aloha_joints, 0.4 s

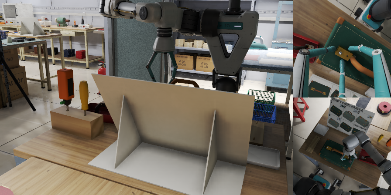R joints 118 58 -106 123 -79 86 150, 400 -183 909, -2 0 -100, -6 100 0, 43, tips 0 -28 199, 24 14 199, -24 14 199. Torso joints 261. Camera 1371 243 1222, -84 -43 -32, -46 89 1
[2.052, 1.010, -1.846, 2.151, -1.382, 1.507, 2.619, 0.25, 0.000, -0.028, 0.199, 0.024, 0.014, 0.199, -0.024, 0.014, 0.199, 0.261]

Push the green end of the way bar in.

[2.060, 1.010, -1.839, 2.148, -1.371, 1.517, 2.615, 0.26, 0.000, -0.029, 0.199, 0.024, 0.014, 0.199, -0.024, 0.014, 0.199, 0.261]
